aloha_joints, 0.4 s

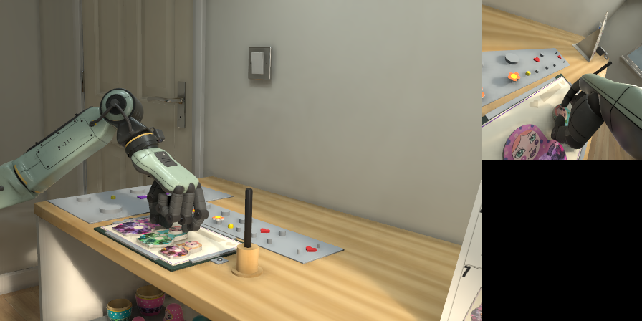R joints 51 21 105 -25 -96 30, 387 -502 818, -4 -1 -100, -3 -100 1, 13, tips 22 34 129, 23 78 131, 8 54 79, -13 50 70. Torso joints 525. Camera -414 -1090 1140, 86 48 -18, 49 -87 3
[0.896, 0.373, 1.834, -0.438, -1.681, 0.525, 0.11, 0.022, 0.034, 0.129, 0.023, 0.078, 0.131, 0.008, 0.054, 0.079, -0.013, 0.050, 0.070, 0.525]

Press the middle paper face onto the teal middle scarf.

[0.896, 0.369, 1.832, -0.438, -1.676, 0.528, 0.00, 0.022, 0.036, 0.127, 0.023, 0.074, 0.130, 0.008, 0.054, 0.079, -0.013, 0.050, 0.070, 0.525]
